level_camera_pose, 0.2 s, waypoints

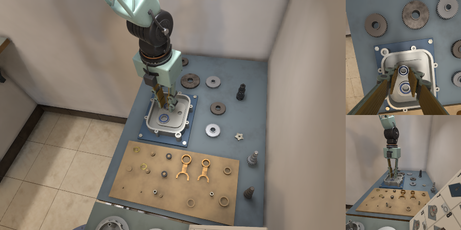R -89 680 479, 0 100 0, 88 0 -48, 30. Camera 733, -8 84 53, 100 10 0
R478670370500600500588500452030

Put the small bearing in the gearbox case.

R478670370500600500588500452042
